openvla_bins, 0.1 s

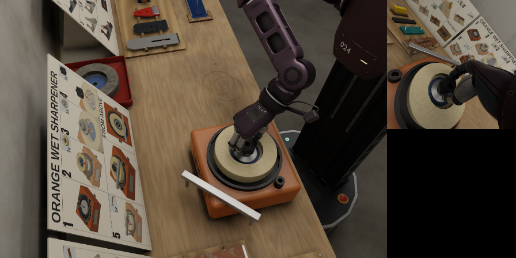R 126 36 804, -2 57 82, -88 38 -28, 33, tips 10 17 104, 20 61 105, 7 63 105, -9 34 49, -18 34 44. Base. Camera 1676, 2 -57 -82

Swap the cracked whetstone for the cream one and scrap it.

128 128 128 125 148 157 56 128 128 128 128 128 128 128 128 128 128 129 127 128 128 128 128 128 128
